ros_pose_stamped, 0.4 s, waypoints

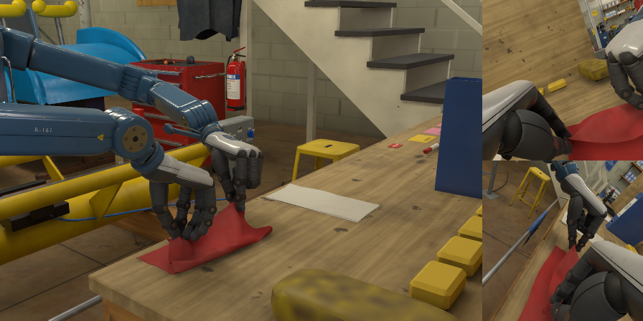R 660 -394 910, 4 3 -100, 77 64 5, 0, tips 22 52 174, 29 66 177, 6 66 176, -18 70 173, -39 73 155. L 793 -274 918, 6 -45 -89, -67 64 -37, 0, tips 18 -58 178, 24 -75 179, 9 -64 89, -15 -61 79, -31 -60 72. Camera 681 -1382 1345, 10 96 -28, 99 -11 -1
right_pose: {position: {x: 0.6600, y: -0.3936, z: 0.9104}, orientation: {x: 0.423, y: 0.906, z: 0.025, w: 0.011}}
right_gripper: {position: 0.0000}
right_thumb: {thumb_x: 0.0217, thumb_y: 0.0517, thumb_z: 0.1743}
right_index: {index_x: 0.0295, index_y: 0.0663, index_z: 0.1767}
right_middle: {middle_x: 0.0057, middle_y: 0.0657, middle_z: 0.1756}
right_ring: {ring_x: -0.0175, ring_y: 0.0697, ring_z: 0.1728}
right_little: {little_x: -0.0388, little_y: 0.0728, little_z: 0.1552}
left_pose: {position: {x: 0.7928, y: -0.2739, z: 0.9181}, orientation: {x: 0.358, y: -0.904, z: 0.225, w: 0.055}}
left_gripper: {position: 0.0000}
left_thumb: {thumb_x: 0.0176, thumb_y: -0.0578, thumb_z: 0.1780}
left_index: {index_x: 0.0239, index_y: -0.0753, index_z: 0.1791}
left_middle: {middle_x: 0.0092, middle_y: -0.0637, middle_z: 0.0890}
left_ring: {ring_x: -0.0146, ring_y: -0.0609, ring_z: 0.0792}
left_little: {little_x: -0.0314, little_y: -0.0596, little_z: 0.0720}

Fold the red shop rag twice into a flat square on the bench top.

right_pose: {position: {x: 0.6502, y: -0.3830, z: 0.8999}, orientation: {x: 0.423, y: 0.906, z: 0.025, w: 0.011}}
right_thumb: {thumb_x: 0.0237, thumb_y: 0.0648, thumb_z: 0.1701}
right_index: {index_x: 0.0284, index_y: 0.0575, index_z: 0.1731}
right_middle: {middle_x: 0.0060, middle_y: 0.0636, middle_z: 0.1745}
right_ring: {ring_x: -0.0175, ring_y: 0.0696, ring_z: 0.1728}
right_little: {little_x: -0.0387, little_y: 0.0727, little_z: 0.1552}
left_pose: {position: {x: 0.7828, y: -0.2624, z: 0.9035}, orientation: {x: 0.358, y: -0.905, z: 0.225, w: 0.056}}
left_thumb: {thumb_x: 0.0235, thumb_y: -0.0826, thumb_z: 0.1694}
left_index: {index_x: 0.0266, index_y: -0.0537, index_z: 0.1707}
left_middle: {middle_x: 0.0092, middle_y: -0.0636, middle_z: 0.0895}
left_ring: {ring_x: -0.0148, ring_y: -0.0606, ring_z: 0.0795}
left_little: {little_x: -0.0307, little_y: -0.0593, little_z: 0.0728}
